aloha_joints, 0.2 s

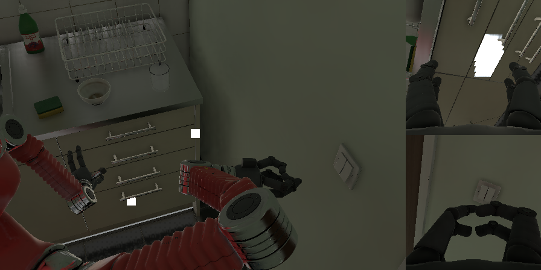R joints -33 132 20 130 38 -105 22, 481 -500 497, 49 -86 -14, 79 51 -34, 0, tips 0 0 147, 18 11 109, -18 11 108, -18 -11 108. L joints 72 14 -141 79 -160 87 -4, 572 270 33, 74 55 -38, -2 -54 -84, 126, tips 18 74 146, 18 -74 147, -18 -74 147, -18 74 147. Torso joints 535. Camera -183 -583 1329, 61 30 -73, 44 -90 0
[1.256, 0.242, -2.462, 1.376, -2.799, 1.516, -0.067, 1.00, 0.018, 0.074, 0.146, 0.018, -0.074, 0.147, -0.018, -0.074, 0.147, -0.018, 0.074, 0.147, -0.583, 2.301, 0.350, 2.272, 0.655, -1.827, 0.377, 0.00, 0.000, 0.000, 0.147, 0.018, 0.011, 0.109, -0.018, 0.011, 0.108, -0.018, -0.011, 0.108, 0.535]

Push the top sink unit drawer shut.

[1.268, 0.226, -2.447, 1.453, -2.780, 1.600, -0.058, 1.00, 0.018, 0.074, 0.146, 0.018, -0.074, 0.146, -0.018, -0.074, 0.146, -0.018, 0.074, 0.147, -0.583, 2.302, 0.350, 2.273, 0.655, -1.827, 0.376, 0.00, 0.000, 0.000, 0.146, 0.018, 0.011, 0.108, -0.018, 0.011, 0.108, -0.018, -0.011, 0.108, 0.535]
